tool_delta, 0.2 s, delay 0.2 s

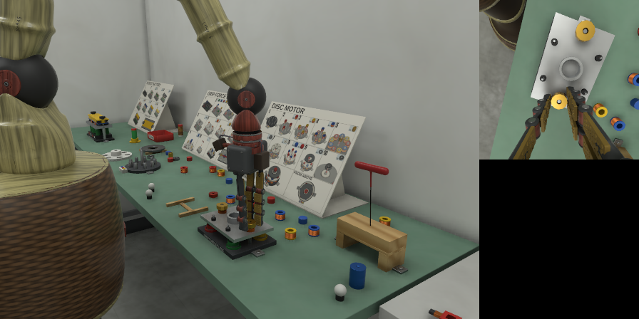R 16 374 803, 1 100 0, 58 0 81, 29. Base. Camera 449, 0 28 96, 100 1 0

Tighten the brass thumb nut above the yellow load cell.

R499501499500501601471 B500500500
